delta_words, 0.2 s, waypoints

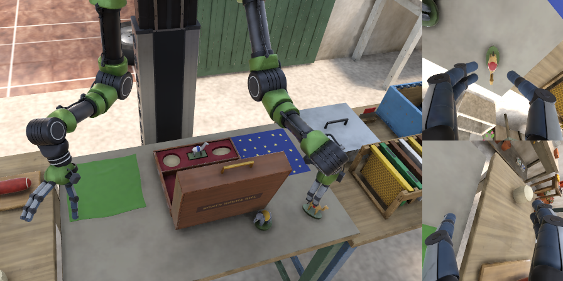R -367 871 536, -12 64 -76, -58 -66 -47, 126, tips 0 -75 146, 12 74 147, -12 74 147. L 423 886 664, 2 100 -2, 68 0 73, 50, tips 0 34 146, 12 -33 147, -12 -33 147. Base. Camera 985, 6 71 70, 100 -9 0

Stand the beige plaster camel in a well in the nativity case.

R right 0i500500500m500500500 L right 1 down 5 tipaway 0 open 1t500500500i500500500m500500500 B500500500
